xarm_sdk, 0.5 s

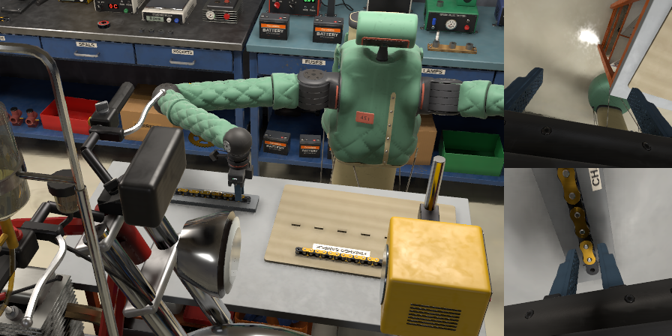R 590 -451 45, 0 0 -100, -100 6 0, 25. L 647 425 279, 0 0 -100, 0 -100 0, 110. Base. Camera 2142 -201 1342, -79 -11 -60, -12 99 -1
right.set_servo_cartesian([589.9, -450.6, 44.5, 179.7, 0.1, -93.6])
right.set_gripper_position(197)
left.set_servo_cartesian([646.8, 425.4, 279.1, 180.0, 0.1, 0.0])
left.set_gripper_position(850)
base.move(0.0, 0.0, 0.0)

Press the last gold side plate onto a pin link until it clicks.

right.set_servo_cartesian([589.6, -453.5, 87.7, 180.1, 0.1, -93.6])
right.set_gripper_position(601)
left.set_servo_cartesian([646.9, 425.6, 279.0, 180.0, 0.1, 0.0])
base.move(0.0, 0.1, 0.0)
